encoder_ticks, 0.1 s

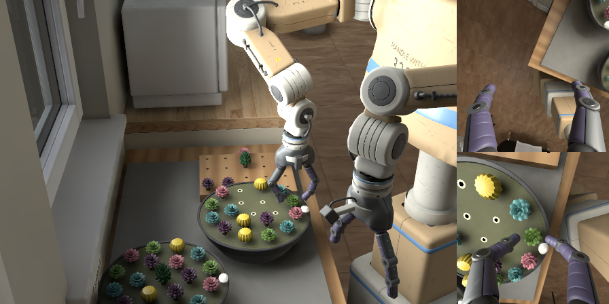R joints 86 21 -118 118 -65 -17 24, 276 -184 118, 0 0 -100, -94 34 0, 42, tips 0 -30 146, 0 29 146. L joints 118 24 -121 96 -68 23 -111, 419 234 299, 0 0 -100, 0 -100 0, 126, tips 0 75 146, 0 -74 147. Torso joints 630. Base. Camera 956 805 982, -39 -76 -53, -88 47 -2
3029,2288,706,3386,1306,1859,2317,42,0,-30,146,0,29,146,3387,2321,670,3137,1270,2308,787,126,0,75,146,0,-74,147,630,0,0,2048

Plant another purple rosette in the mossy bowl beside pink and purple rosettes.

3054,2293,720,3411,1288,1880,2338,43,0,-29,146,0,29,146,3387,2321,670,3137,1270,2308,787,126,0,75,146,0,-74,147,630,0,0,2048
